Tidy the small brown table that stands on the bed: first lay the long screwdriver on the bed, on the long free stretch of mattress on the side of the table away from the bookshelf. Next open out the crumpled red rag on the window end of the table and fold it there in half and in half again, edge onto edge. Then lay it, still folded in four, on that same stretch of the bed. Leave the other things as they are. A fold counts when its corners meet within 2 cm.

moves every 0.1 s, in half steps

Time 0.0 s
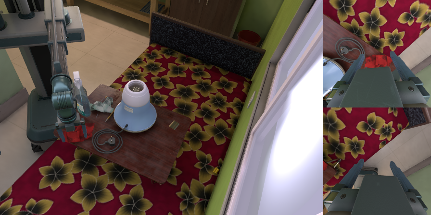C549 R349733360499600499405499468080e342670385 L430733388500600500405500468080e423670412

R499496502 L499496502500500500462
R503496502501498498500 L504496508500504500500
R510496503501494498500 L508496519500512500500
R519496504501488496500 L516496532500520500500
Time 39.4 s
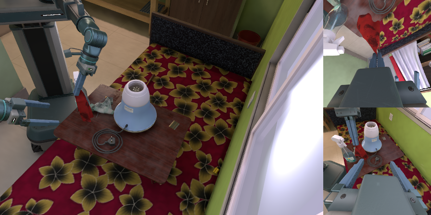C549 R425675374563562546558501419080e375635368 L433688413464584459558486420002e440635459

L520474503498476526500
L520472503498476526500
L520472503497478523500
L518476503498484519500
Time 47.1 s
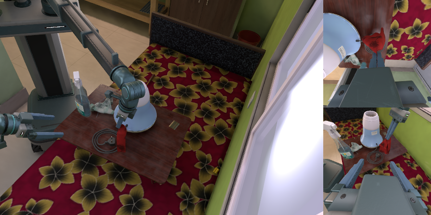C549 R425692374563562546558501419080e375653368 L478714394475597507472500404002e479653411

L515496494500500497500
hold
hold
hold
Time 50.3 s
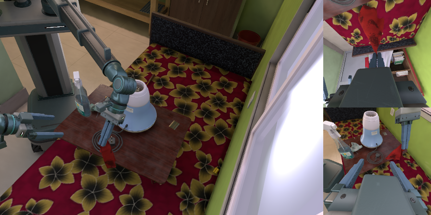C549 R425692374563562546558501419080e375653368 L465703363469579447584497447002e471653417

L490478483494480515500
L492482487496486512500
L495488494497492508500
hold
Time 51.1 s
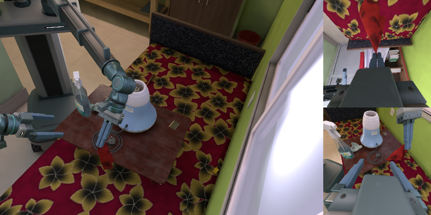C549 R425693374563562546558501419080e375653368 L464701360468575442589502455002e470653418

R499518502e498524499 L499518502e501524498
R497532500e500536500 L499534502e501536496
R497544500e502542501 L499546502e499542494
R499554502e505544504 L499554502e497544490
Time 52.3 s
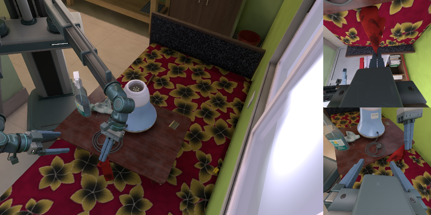C549 R425721374563563546558501419080e375680368 L464729360469575442589502454002e470680417

R497506500
hold
hold
hold
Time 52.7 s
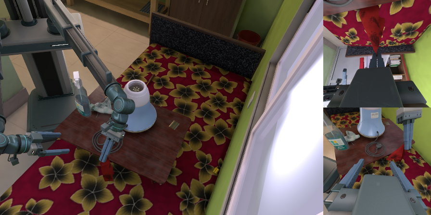C549 R425721373563562546558501419080e375682368 L464729360469575442589502454002e470682418

hold
hold
hold
hold
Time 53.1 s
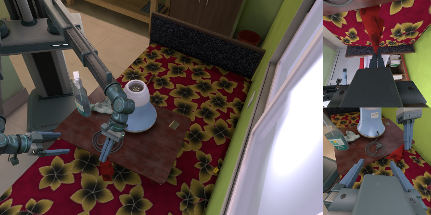C549 R425721373563562546558501419080e375682368 L464729360469575442589502454002e470682418

L506496512
L517498523501500498500
L531498536
L537500543503500500500
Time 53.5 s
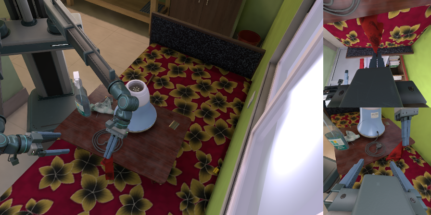C549 R425721373563562546558501419080e375682368 L469730366469576443589502454002e474682422

L539500547503500500500
L541502549504500498500
L539502547504500498500
L543504545505500496500
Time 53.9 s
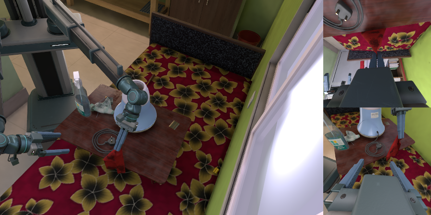C549 R425721373563562546558501419080e375682368 L478731376470578445589502454002e481682430

L546506542506500495500
L547508541506498495500
L547510538509498494500
L549512535510500493500
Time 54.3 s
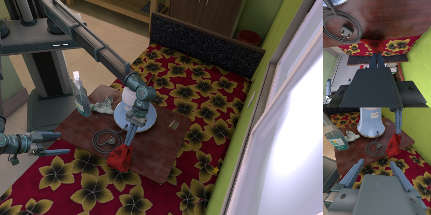C549 R425721373563562546558501419080e375682368 L489734385473582450589501455002e488682435

L549512532512500491500
L550514530513498490500
L553514530511498488500
L553512530512498487500
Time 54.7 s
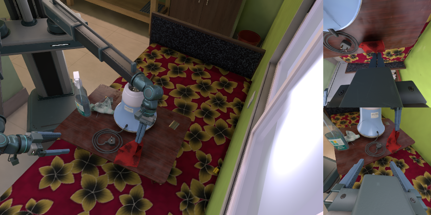C549 R425721373563562546558501419080e375682368 L500738391480588457590499456002e495682436

L553512530512498487500
L552512527514498485500
L553512525515498484500
L553510525514498481500
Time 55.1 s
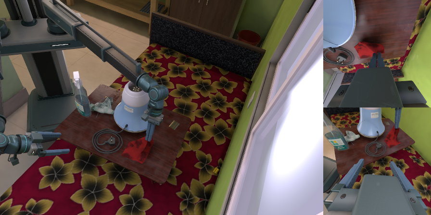C549 R425721373563562546558501419080e375682368 L512741397491594467590493456002e500682436

L554508521513496480500
L552504514511496478500
L550500503511494476500
L548496496511494473500
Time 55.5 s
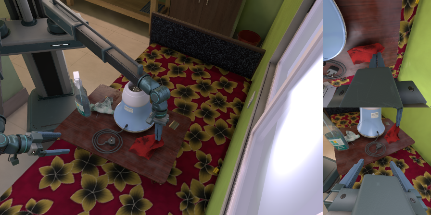C549 R425721373563562546558501419080e375682368 L524743399508597476589482458002e502682434

L546492489507492470500
L540486483505492471500
L532484484502494474500
L523486490502496481500
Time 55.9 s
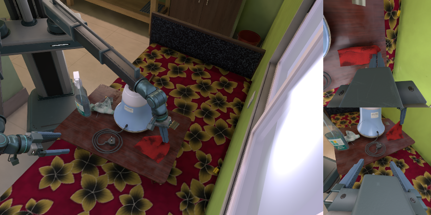C549 R425721373563562546558501419080e375682368 L532741396527594480586467462002e499682428

L512490494501498488500
hold
L497494500
hold
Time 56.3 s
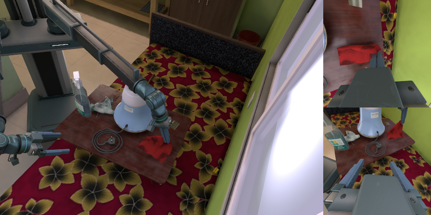C549 R425721373563562546558501419080e375682368 L534741395531593481585464462002e498682426

hold
L487496488500508500500
L477496475500516500500
L473494469498518499500
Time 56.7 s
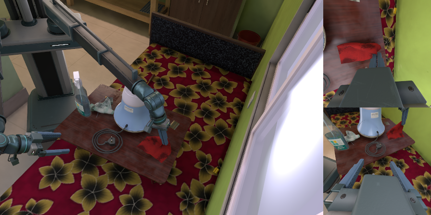C549 R425721373563562546558501419080e375682368 L530741391529593479582465455002e497682425

L473494469498518499500
L472494471498518499500
L473496472498516499500
L483496482500510500500
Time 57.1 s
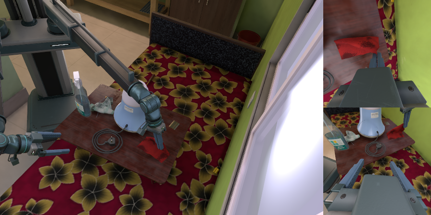C549 R425721373563562546558501419080e375682368 L525741385526593475576464446002e493682421

L494496495
hold
hold
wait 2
L505494506495496504500
